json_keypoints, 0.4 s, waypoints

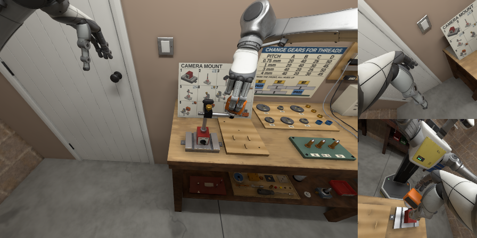R 526 -165 253, 1 1 -100, -92 39 0, 69, tips 12 8 134, 26 93 135, 7 94 135, -10 44 71. L 586 292 354, 0 0 -100, -100 0 0, 104, tips 9 10 133, 25 -112 135, 7 -113 135, -11 -113 131. Base. Camera 141 5 486, 77 4 -64, 5 -100 0
{"right": {"points": [524.9, -166.3, 372.7, 566.9, -182.4, 252.8, 485.0, -147.3, 252.5], "thumb": [11.6, 8.3, 134.1], "index": [25.7, 93.3, 135.4], "middle": [7.1, 93.9, 135.0], "ring": [-10.3, 43.7, 71.2]}, "left": {"points": [586.4, 292.0, 473.5, 524.3, 292.0, 353.6, 648.0, 292.1, 353.4], "thumb": [8.8, 9.9, 133.1], "index": [24.9, -112.5, 134.8], "middle": [6.5, -112.6, 135.3], "ring": [-11.4, -113.2, 131.3]}, "base": [0.0, 0.0, 0.000]}

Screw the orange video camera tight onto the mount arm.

{"right": {"points": [525.7, -162.3, 372.7, 565.8, -143.1, 252.6, 485.8, -182.6, 252.7], "thumb": [11.7, 7.7, 134.2], "middle": [7.1, 94.1, 135.0], "ring": [-10.3, 43.9, 70.5]}, "left": {"points": [585.5, 292.1, 473.8, 523.6, 292.1, 353.9, 647.3, 292.1, 353.8]}, "base": [-0.3, 0.5, 0.000]}
